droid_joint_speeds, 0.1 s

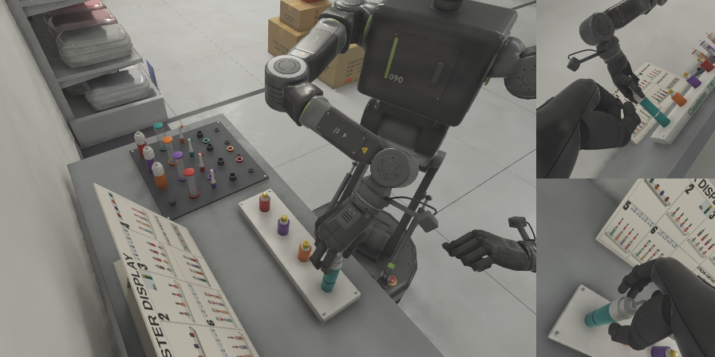R joints 87 0 -93 77 48 -93 100, 539 66 137, 0 0 -100, 93 -37 0, 41, tips 15 18 124, 24 75 125, 6 75 125, -10 41 66, -21 39 60. L joints 13 82 -50 111 29 38 19, 388 250 117, 55 -57 -61, -25 58 -77, 0, tips 35 -65 102, 21 -42 64, 6 -40 64, -10 -38 59, -22 -37 55. Torso joints 277. Base. Camera 916 159 741, -57 -40 -72, -59 80 2

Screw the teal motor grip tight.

[0.02, 0.52, -0.06, 0.40, 0.08, 1.20, -1.55, 0.57, 0.000, 0.000, 0.000, 0.000, 0.000, 0.000, 0.000, 0.000, 0.000, 0.000, 0.000, 0.000, 0.000, 0.000, 0.000, 0.00, -0.03, -0.01, -0.04, -0.02, 0.01, 0.01, 1.00, 0.000, 0.000, 0.000, 0.000, 0.000, 0.000, 0.000, 0.000, 0.000, 0.000, 0.000, 0.000, 0.000, 0.000, 0.000, 0.010, 0.000, 0.000, 0.00]
